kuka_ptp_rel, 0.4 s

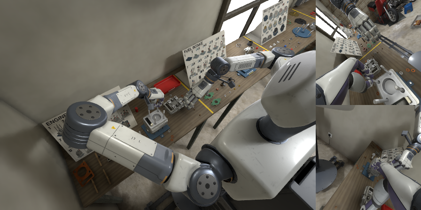R joints 68 61 -77 131 93 -58 -26, 357 -117 226, 0 0 -100, -2 100 0, 96, tips 14 -28 114, 21 121 115, 4 122 115, -13 123 112, -28 118 91. L joints -67 147 46 104 -35 31 115, 477 74 211, 0 -1 -100, 5 100 -1, 2, tips 15 -37 124, 24 -52 126, 6 -56 125, -10 -42 58, -22 -41 53. Torso joints 796. Base. Camera 88 344 950, 44 -31 -84, -58 -82 0

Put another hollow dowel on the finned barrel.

R: PTP_REL {A1 0.14, A2 0.02, A3 -0.43, A4 -0.06, A5 -0.09, A6 0.27, A7 -0.10}
L: PTP_REL {A1 -0.32, A2 -0.03, A3 0.09, A4 -0.07, A5 -0.29, A6 -0.10, A7 0.07}
L: GRIP(0.0)
SET_torso({t1 -5.4})
